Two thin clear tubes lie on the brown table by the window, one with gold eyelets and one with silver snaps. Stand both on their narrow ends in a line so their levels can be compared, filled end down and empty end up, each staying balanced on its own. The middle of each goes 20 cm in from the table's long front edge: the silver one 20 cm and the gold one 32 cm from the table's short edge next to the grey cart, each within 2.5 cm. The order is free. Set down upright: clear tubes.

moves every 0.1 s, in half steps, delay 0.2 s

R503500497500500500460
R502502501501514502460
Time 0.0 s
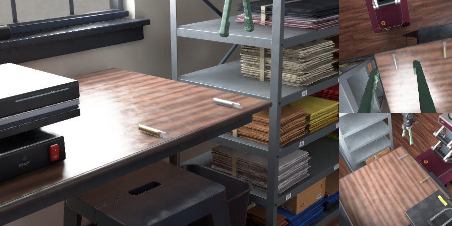C518 R546559614502600499429501429096e597444553

R501508502507534506460
R499520504509560513481
R496534505511584522500
R497544510509598527500
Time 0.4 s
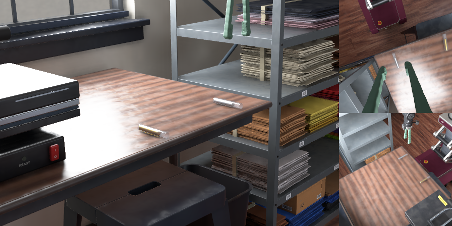C518 R547561614499600502418500443050e596444552

R497548510506604531500
R496548507503604534500
R496550507500602537500
R498548508495598540500
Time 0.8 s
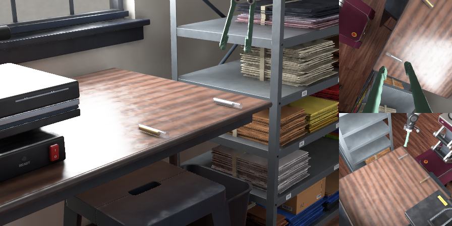C518 R547571615484598513403482514050e594444548

R500546506493588542500
R503542503491580539500
R503538503490568537500
R501532502490558535500e555554608
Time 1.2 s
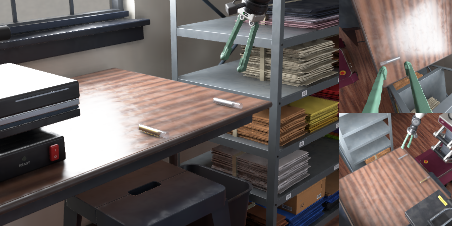C518 R546583615470592527445461573050e595446555

R501530504490556535500e544564595
R498536501486562542500e555588608
R499542504482570551500e567614618
R500540506478576558500
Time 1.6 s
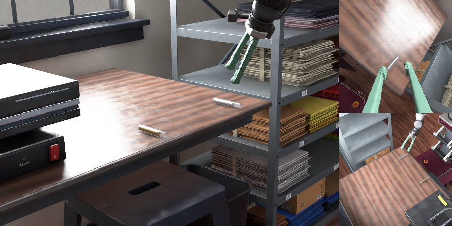C518 R544590615462585536495459591050e611454576

R497534503474576563500
R498524501478564556500
R502516501485542541500
R501508498491522525500
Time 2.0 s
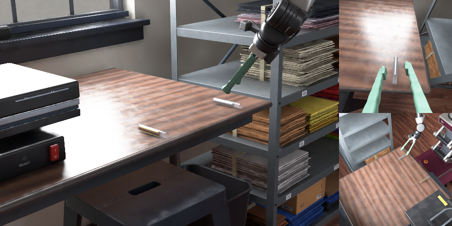C518 R542599616451574547558488580050e629478598

R501502498497508510500
hold
R501500496
hold
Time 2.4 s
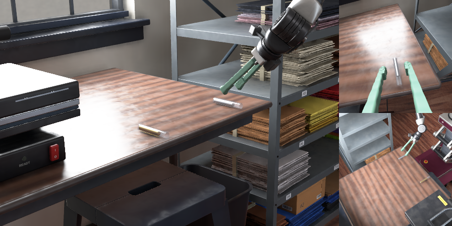C518 R542600617448569550571502571050e637491605

hold
R503498497
R504498495
hold
hold
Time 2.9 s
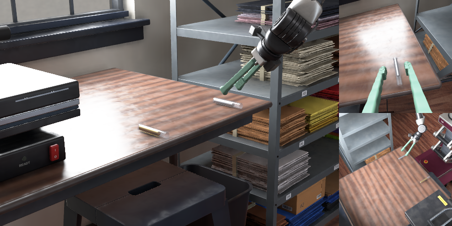C518 R542600616448569550571502571050e637492605

R498520506
R494540513501500498500
R490544514
R492534508500498500490
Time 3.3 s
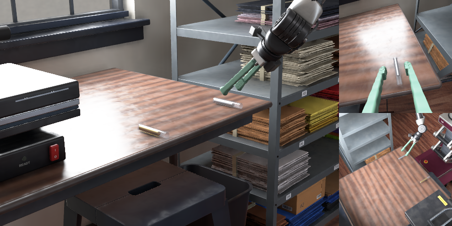C518 R541602617448569550571502571050e637493605

R497524503
R500514500500500500500
R501506498
hold
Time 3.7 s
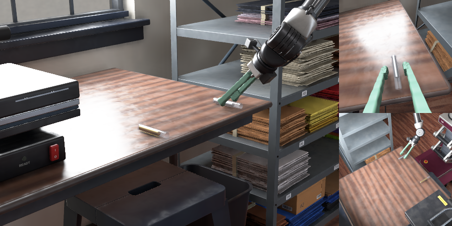C518 R539610619448569550570501571040e635501607

hold
R502498499500500500468
hold
hold
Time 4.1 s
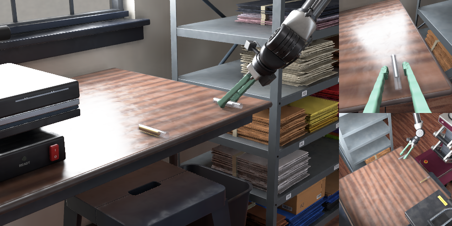C518 R539611619448569550570501571040e634501607

hold
hold
hold
R503488497
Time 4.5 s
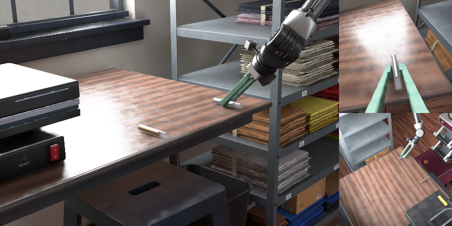C518 R539611619448569550570501571016e635501607

R504468499
R498450499
R487436501
R485446500
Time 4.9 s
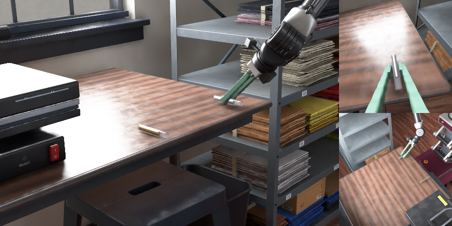C518 R539608619448569550570501571016e635498606

R492474498
hold
hold
hold
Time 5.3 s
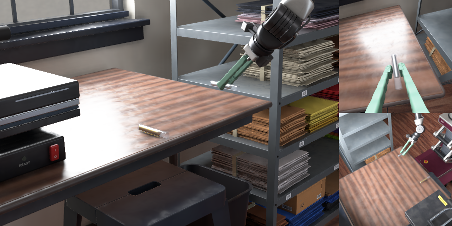C518 R537598620448570550570501571016e634489603

R496496501514484487500
R485492502528464472500
R470490504541446455500
R461488508551432443500
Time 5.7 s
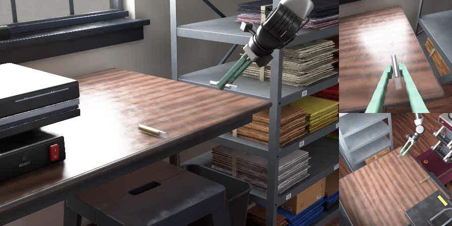C518 R536598620448569550566495575016e632487603

R454488508554426438500
R452490508554426438500
R452494510555424436500
R452496510555424436500
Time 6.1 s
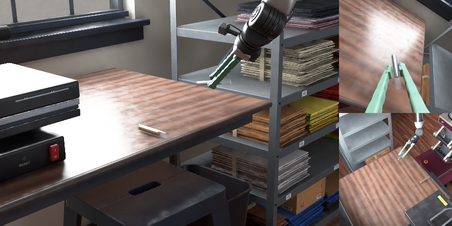C518 R529597622451571550514449585016e611474591

R454496510555424436500
R456498509553426436500
R456502509553426434500
R457506507551426433500
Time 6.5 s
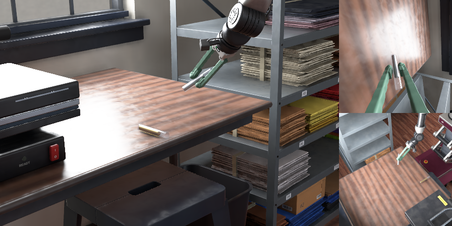C518 R519596627454572552443431545016e589469574

R465508507550426433500
R476508506547430436500
R485508502539444448500
R494508500527460464500
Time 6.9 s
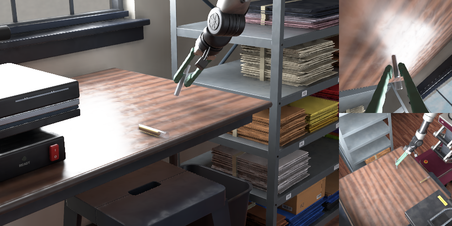C518 R509595630460573555409467477016e570473555

R500514500514480481500
R504520499
R504520499
R502514499
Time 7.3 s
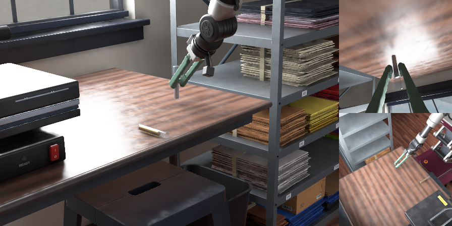C518 R505597631462572558416500445016e563479546

R504508499
hold
hold
R504502499500500500534
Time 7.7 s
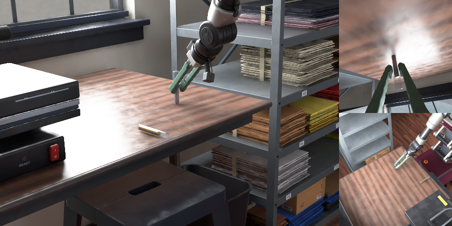C518 R505600631462572558416501445016e562481546

hold
hold
hold
R504494493
